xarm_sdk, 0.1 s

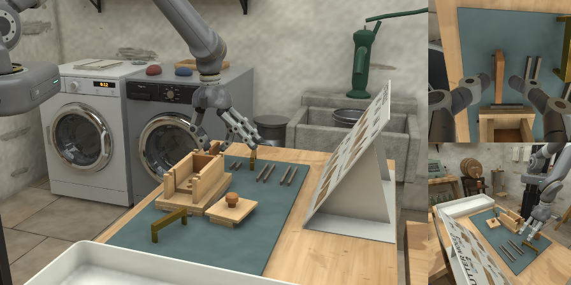R 566 206 76, 6 -2 -100, 94 -34 6, 25, tips 0 -25 176, 30 125 157, 0 23 178, -30 124 157. Base. Camera 570 -1037 502, 0 95 -32, 100 0 -1
arm.set_servo_cartesian([566.3, 205.7, 75.5, 176.5, -0.1, 69.9])
arm.set_gripper_position(139)
arm.move_thumb(0.0, -25.3, 175.7)
arm.move_index(30.3, 124.7, 156.8)
arm.move_middle(0.0, 22.9, 178.1)
arm.move_ring(-30.3, 124.3, 157.2)
base.move(0.0, 0.0, 0.0)

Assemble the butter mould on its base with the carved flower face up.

arm.set_servo_cartesian([566.2, 206.0, 75.6, 176.5, -0.1, 69.9])
arm.set_gripper_position(110)
arm.move_thumb(0.0, -20.3, 175.7)
arm.move_index(30.3, 125.5, 156.8)
arm.move_middle(0.0, 18.0, 178.1)
arm.move_ring(-30.3, 124.4, 157.1)
base.move(0.1, 0.0, 0.0)
